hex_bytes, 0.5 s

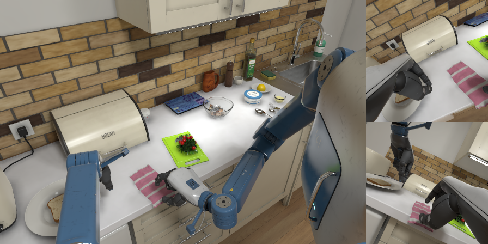R -91 790 673, -57 72 40, -43 -67 60, 24, tips 21 35 176, 21 99 178, 9 61 106, -14 57 94, -30 55 84. L -283 745 668, 19 97 13, 58 0 -82, 0, tips 20 -58 175, 25 -75 179, 9 -62 97, -14 -59 86, -30 -57 78. Camera 1765, -1 58 82, 100 2 0

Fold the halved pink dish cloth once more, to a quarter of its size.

78C57E9A65EF7E7766D368008008008008008008008008008008008008008008007FD8057FE8008007FFFFF800800800800800800800800800800800800800800800
